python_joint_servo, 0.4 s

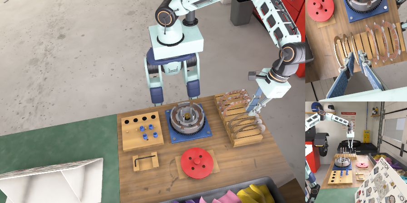R joints -59 57 -52 74 28 72 100, 548 237 155, 0 -26 -96, -100 -1 0, 14. Torso joints 430. Base. Camera 1024 -134 903, -63 -2 -77, 13 98 -13
arm.servo_j([-1.030, 0.994, -0.902, 1.290, 0.497, 1.249, 1.751])
arm.gripper.move(0.014)
torso.move(0.430)
base.move(0.000, 0.000, 0.000)

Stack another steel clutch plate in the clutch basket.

arm.servo_j([-1.026, 0.998, -0.895, 1.296, 0.503, 1.236, 1.747])
